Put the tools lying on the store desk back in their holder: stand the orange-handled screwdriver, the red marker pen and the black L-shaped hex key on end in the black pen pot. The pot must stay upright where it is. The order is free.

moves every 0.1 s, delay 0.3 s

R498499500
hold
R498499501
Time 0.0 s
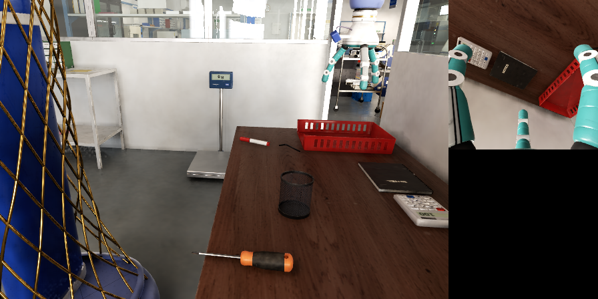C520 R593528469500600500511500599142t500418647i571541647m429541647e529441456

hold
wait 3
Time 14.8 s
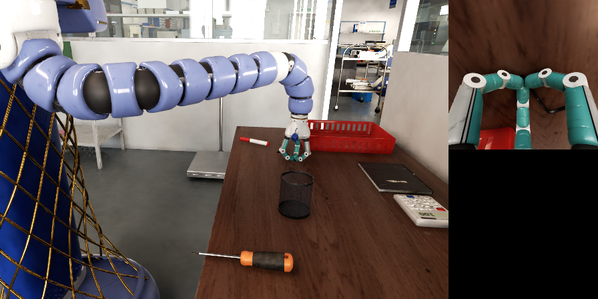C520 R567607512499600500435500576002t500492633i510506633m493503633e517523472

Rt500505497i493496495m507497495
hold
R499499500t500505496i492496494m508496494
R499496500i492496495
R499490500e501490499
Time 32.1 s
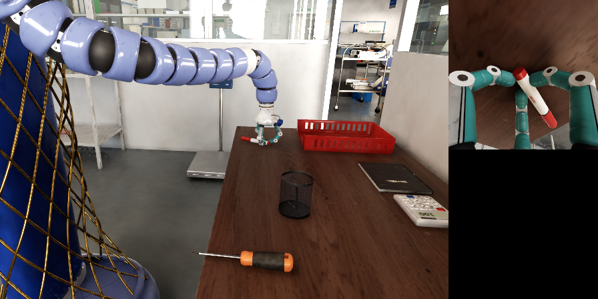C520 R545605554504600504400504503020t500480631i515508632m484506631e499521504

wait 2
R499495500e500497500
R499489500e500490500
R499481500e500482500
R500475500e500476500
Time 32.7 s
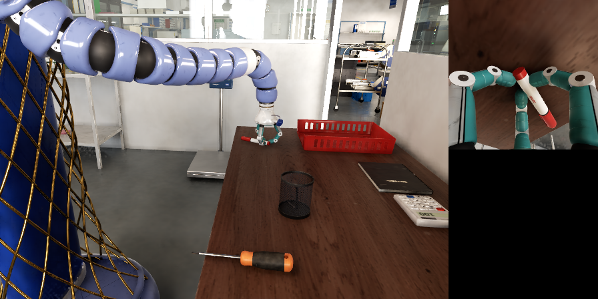C520 R545605554504600504400504503020t500480631i515508632m485506631e499521504

R499469500e500472499
R499470500e500473499
R499473500e500475499
R500477500e500478500
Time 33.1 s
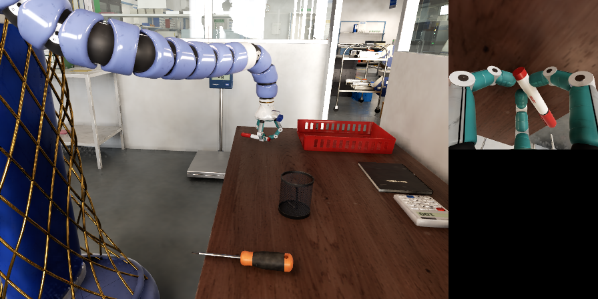C520 R545599554504600504400504503020t500480631i515508632m484506631e499516504

R500478500e500479500
R499478500i492495496m507501497e500479500
R499478500e500479500
R499479500e500479500
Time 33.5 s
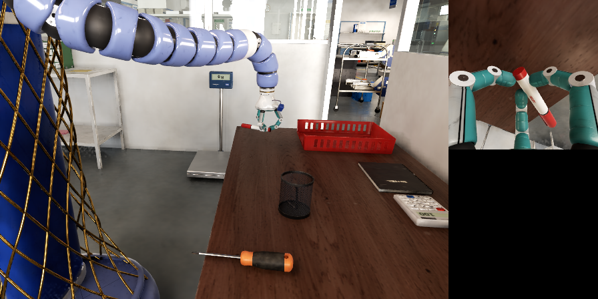C520 R545589555504600504400504503020t500480631i515508632m484506631e499505504

R499479500e500479500
R499478500e500478500
R499477499e500477500
R499475499e500475500
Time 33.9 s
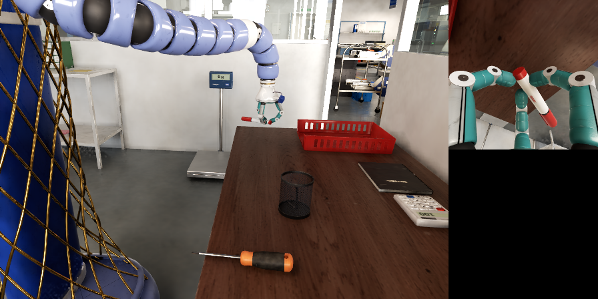C520 R545581555504600504400504503020t500480631i516508632m485506631e499497504

R499473500e500474500
R499474500i491495495m507502497e500474500
R499478500e501476500
R499485500e501482501
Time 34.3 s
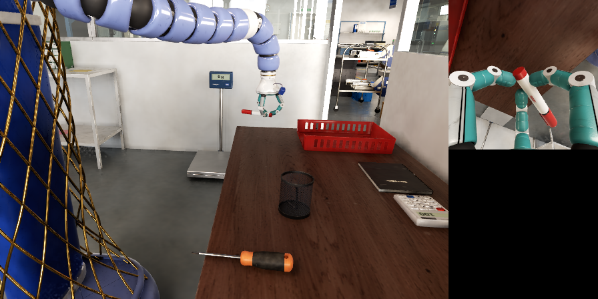C520 R545573554504600503400504503020t500480631i516508632m485506631e499488504

Ri491496495m506499496
R499497500
hold
hold
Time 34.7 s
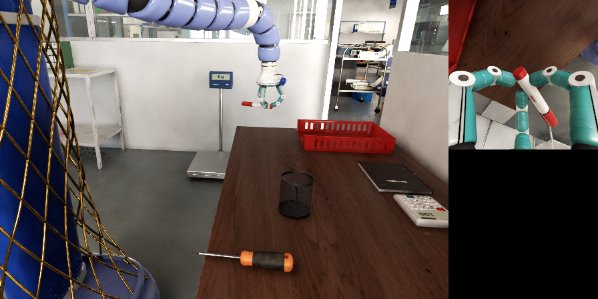C520 R545566554504600504400504503020t500480631i516508632m485506632e499482504

hold
R499498498500500499500
R500496488498501496500i492495495m507501497
R501493477496502494500
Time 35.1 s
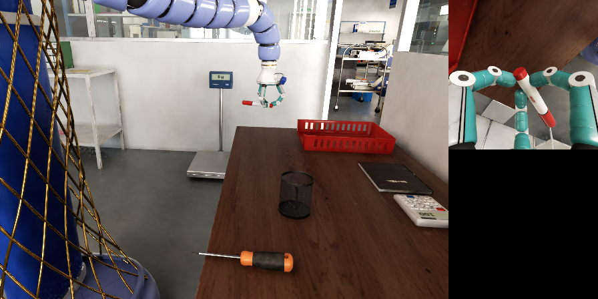C520 R545565555504600504400504503019t500481631i515509632m485505631e499482504

R502490469495503492500
R502488466494503491500
R502488465494503491500
R502490470495503493500e489497482
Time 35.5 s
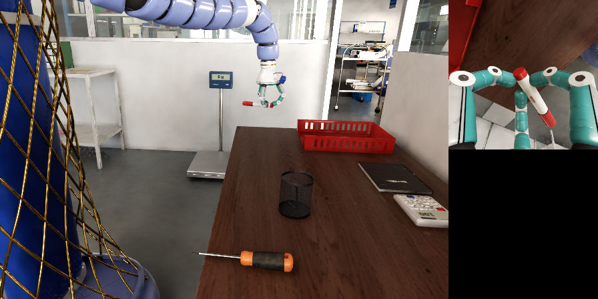C520 R546565551507600501400507504019t500481631i515509632m485505631e497482501

R501493478496502495500e489501488
R500496486497501497500e489508496
R500497489497500497500e487511500
R500496489498501497500e484516503
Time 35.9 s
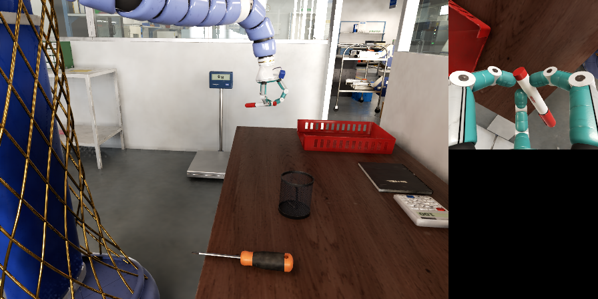C520 R547560538519598494402519507019t500481631i515509632m485505631e491481492

R501494490498501496500e479519508
R500496489498501497500i492494495m507502497e475524514
R500496487497501497500e475522516
R499499486497502497500e479517512
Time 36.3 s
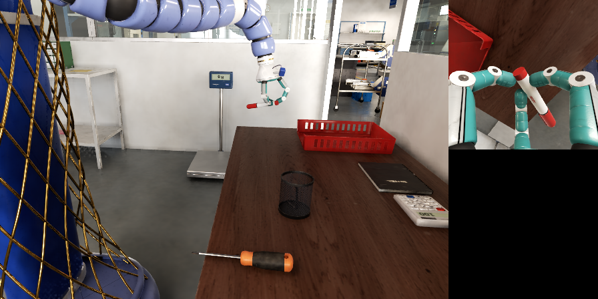C520 R548559534523597491403523507019t500481631i515509632m485505631e487484492

R499498485496502497500e482512510
R501495480496502495500e478513511
R501493473495502493500e471516515
R500494468493503492500e469516514
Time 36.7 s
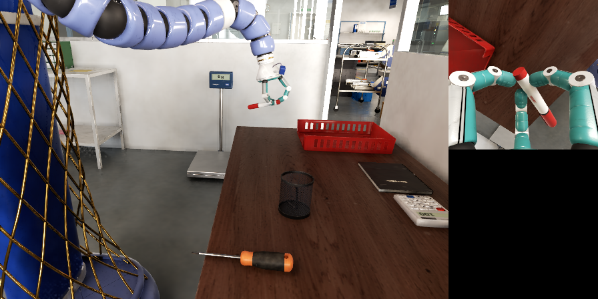C520 R548558529525596489404526508019t500481631i515508632m485505631e478491496

R501492462492503491500e469515513
R502491453490504489500e468516512
R504488444489505487500e467517510
R504489439487505486500e468519507
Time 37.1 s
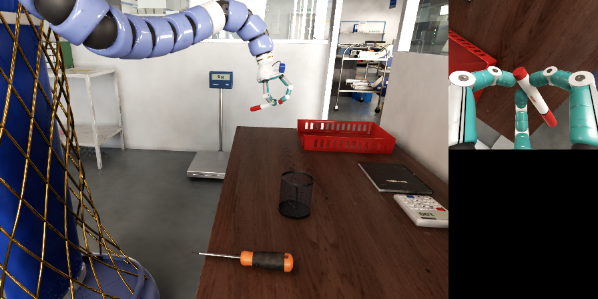C520 R549556520532593483406534509019t500481631i515508632m485505631e469496500

R504489437487505486500e473521505
R505490437486505486500
R505490438486505486500
R505492439486506487500
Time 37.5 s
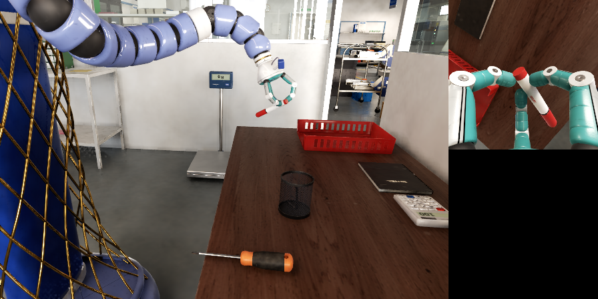C520 R551552497544584469413549509019t500481631i515508632m485505631e455504503

R505493440486506487500
R507493440486505486500
R507494439486505486500e495541481
R506497437486505486500
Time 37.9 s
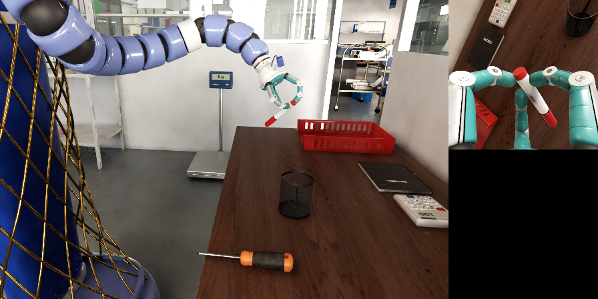C520 R553550476553572455421561506019t500481631i516508632m485505631e450510503

R507498437485505487500
R506501439485505487500
R507501442485505487500t500503498m507503497
R506502448487504488500
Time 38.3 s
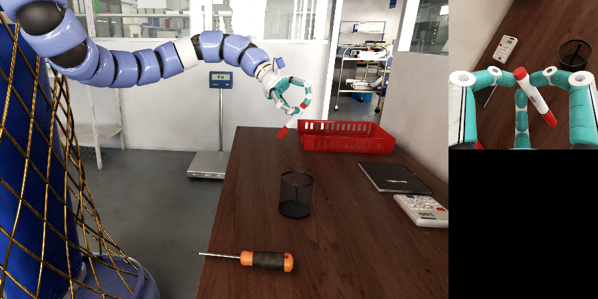C520 R555547453559555441432574500019t500481631i516508632m485505631e448523496

R505504453488504490500
R504504460490503492500i491495496m506500497
R503504469492502493500
R501502483495501496500
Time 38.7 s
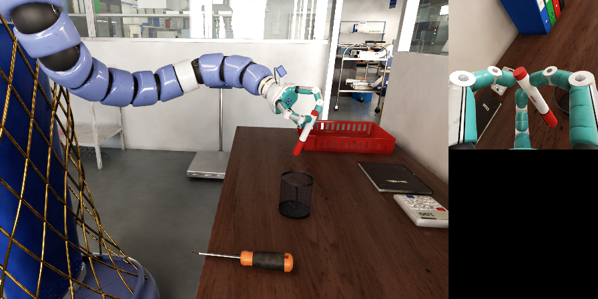C520 R558548429562532428444582489019t500481631i516508632m485506631e449542481

hold
hold
hold
R496508501500500502500
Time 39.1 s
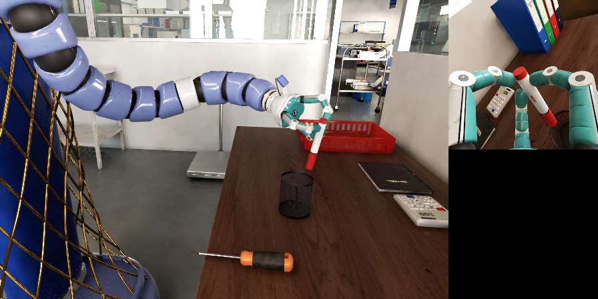C520 R559549418561521424450585483019t500481631i516509633m485505631e450548474

R494518502500500504500
R492528504500499504500e492507501
R493532506e492510499
R494533507e492513497
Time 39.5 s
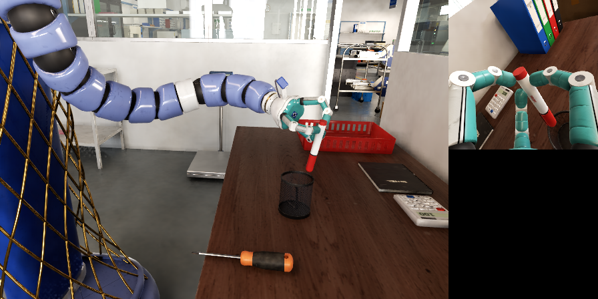C520 R558551418561522424449584483019t500481631i516509633m485505631e450548474

R494530506e494513495
R495526505e496511495
R496520505e497508497
R498511503e499505498
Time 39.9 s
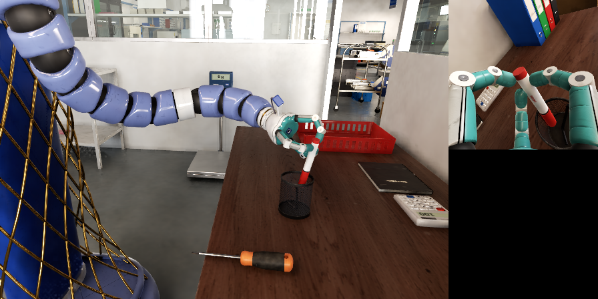C520 R556563420561523424447583482019t500481631i516509633m485505631e447552474

Re500502500
R499499501
hold
hold
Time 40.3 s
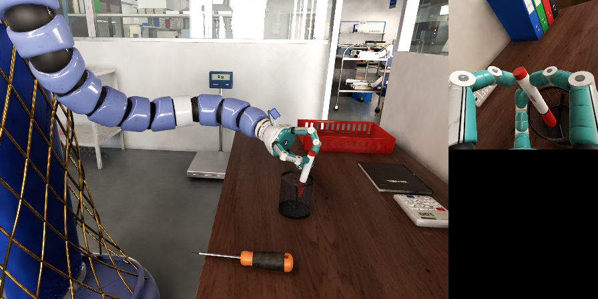C520 R555570421561523424447583482019t500481631i516509633m485505631e445555472

Rt500502499i493496496m505500498
R499498501t500501500i498499499m502500500
R499497501t500499500i501500500m499501500
R499495501t500497500i503502500m497502500
R498493502t500494501i504502500m495503500
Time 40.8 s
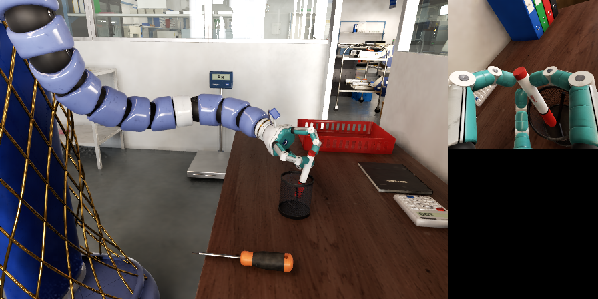C520 R555569421561523424447583482019t500481631i516509633m485505631e445555472

R497490503t500494500i506503499m494506500
R496487505t500497501i504502500m496505501
R495485506m498504501
R496489505m499502501
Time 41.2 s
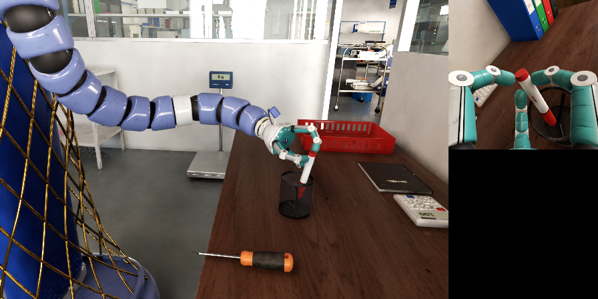C520 R555568422561524424447583483025t500478632i518510633m482506631e445555473

R497494503
hold
Rm500501500
hold
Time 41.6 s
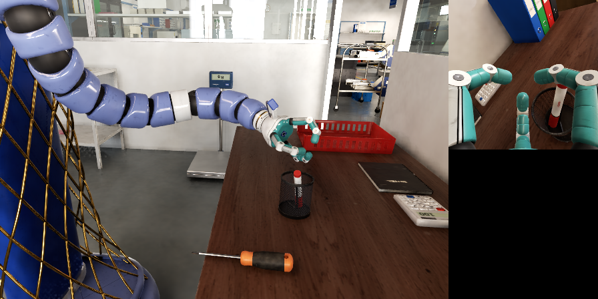C520 R553564423561524425447583483034t500475633i522512633m479511632e444553475

R498498500500501499500t500495500i505503500m495503500
R496491501500500494500t500491505i513508509m487508509
R493484501500501489500t500488509
R492484499503508488500t500490508
R493488497506515490500t500493505
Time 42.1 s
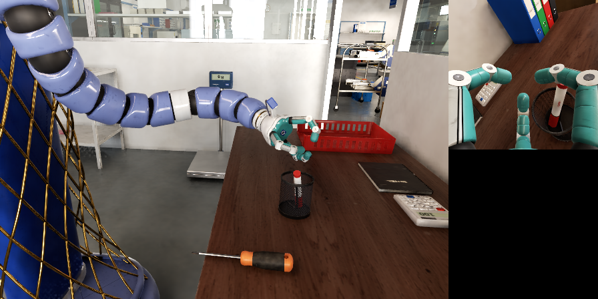C520 R553563423561523424447583483039t500472633i524513633m477513633e444553475

R495493497509520493500t500497502
R497495496511522495500t500498501
R497497495513523496500t500500499
R497496494514523495500
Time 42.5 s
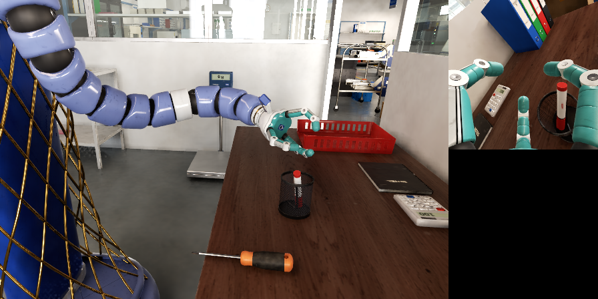C520 R551558422553519417458591495063t500460643i535520642m466520641e447552476

R496496493515522495500
R496498493515521495500
R497498492515520495500
R496500490516520494500
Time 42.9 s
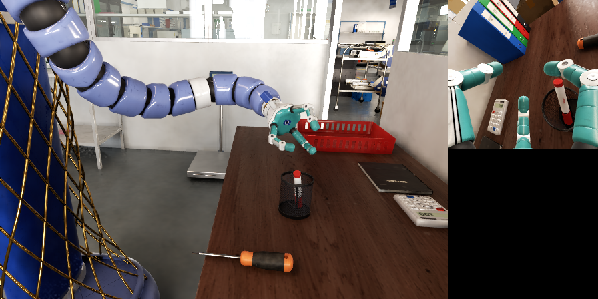C520 R549558420534529410465592517063t500460642i535520642m466520641e458546479

R496500489516520493500
R496500489517520493500
R496501489517519493500
R495501488517519493500
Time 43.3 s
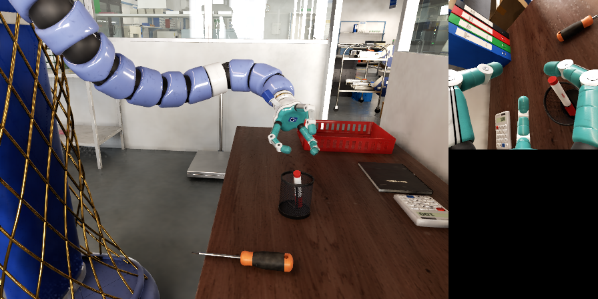C520 R547558416512546412482588544063t500461642i535520642m466520641e473534478

R496501488516518493500
R496501487516519493500
R496502486516518492500
R495503485517518491500
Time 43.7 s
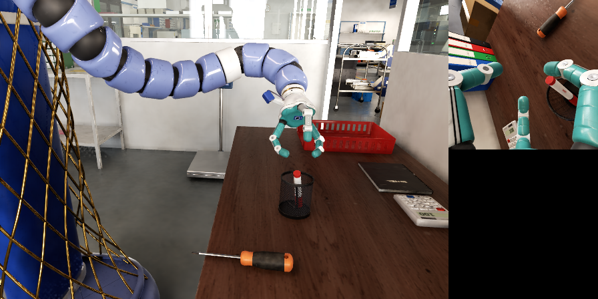C520 R546559413499561421500579561063t500461641i535520642m466520641e480528475

R493505485517518492500
R493505485516519492500
R494505485515519492500
R494505484515519491500
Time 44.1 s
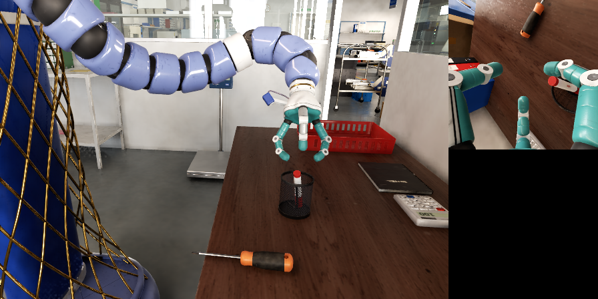C520 R544561408490576436523564573063t500461641i535520642m466520641e487521467

R493505484515519491500
R493505484515519491500
R493505484514519491500
R493506483514520491500
